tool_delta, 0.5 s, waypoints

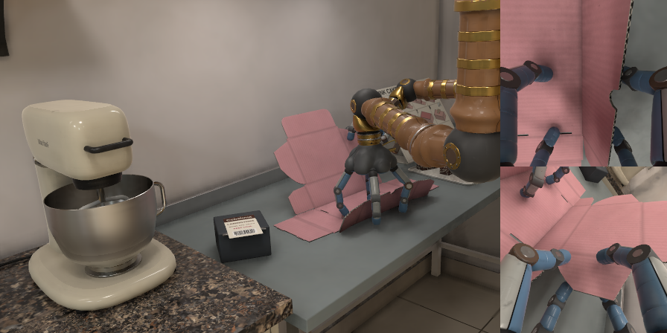R 319 364 1430, -74 52 -43, -55 -9 83, 60, tips 0 -40 179, 40 0 179, 0 40 179, -40 0 179. L 295 467 1131, 4 100 -5, 99 -4 -16, 129, tips 0 75 179, 74 1 179, -1 -74 179, -74 0 179. Base. Camera 1351, -2 27 96, 100 8 0

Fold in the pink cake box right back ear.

R500500500500500500499t500500500i500500500m501499500r499500500 L500501510499500500502t500499500i502498500m503498500r500500500 B500500500
